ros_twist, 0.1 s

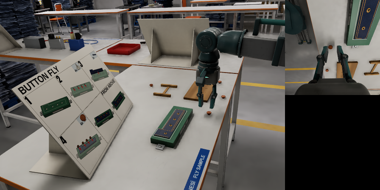R 640 107 55, 0 0 -100, 95 31 0, 27. Base. Camera 262 778 468, 65 -62 -44, -71 -70 -8

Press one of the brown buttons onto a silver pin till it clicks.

twist: {linear: {x: -0.008, y: -0.017, z: -0.019}, angular: {x: 0.00, y: 0.00, z: 0.00}}
gripper: {position: 0.027}
cmd_vel: {linear: {x: 0.000, y: 0.000}, angular: {z: 0.00}}
